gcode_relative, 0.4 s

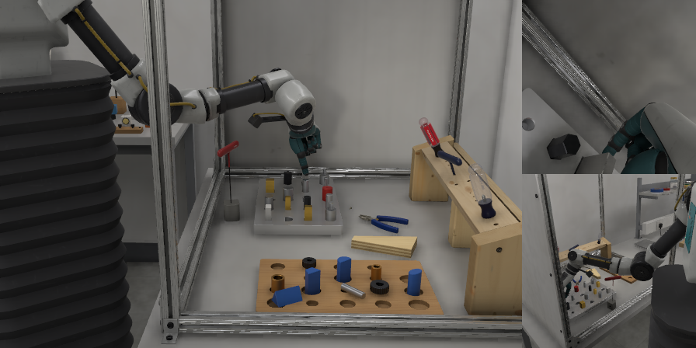R 579 -228 847, 21 -10 -97, 52 85 2, 12, tips 16 28 124, 15 65 125, 7 45 62, -10 43 56, -22 42 51. Base. Camera -265 -1407 1315, 49 81 -32, 85 -52 -1

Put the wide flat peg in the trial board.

G91 G1 X-0.1 Y-0.3 Z-11.0 A0.0 B0.0 C0.0 S0.0
M100 (thumb) -0.8 -0.9 0.9
